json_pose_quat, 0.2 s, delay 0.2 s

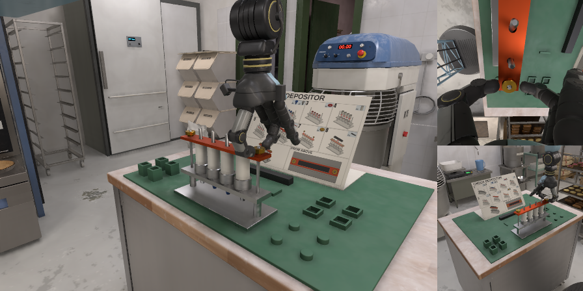R 523 14 1086, 5 -1 -100, 98 -17 5, 37, tips 0 -32 158, 30 116 164, 0 29 160, -30 111 168. Camera -15 -260 1277, 78 56 -28, 58 -82 -2
{"arm": {"position": [0.523, 0.014, 1.086], "rotation": [0.021, 0.765, 0.644, 0.017], "gripper": 0.037, "thumb": [0.000, -0.032, 0.158], "index": [0.030, 0.116, 0.164], "middle": [0.000, 0.029, 0.160], "ring": [-0.030, 0.111, 0.168]}}

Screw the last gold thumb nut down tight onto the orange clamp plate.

{"arm": {"position": [0.523, 0.014, 1.085], "rotation": [0.013, 0.433, 0.901, 0.024], "gripper": 0.022, "thumb": [0.000, -0.023, 0.158], "index": [0.030, 0.125, 0.157], "middle": [0.000, 0.020, 0.160], "ring": [-0.030, 0.125, 0.157]}}
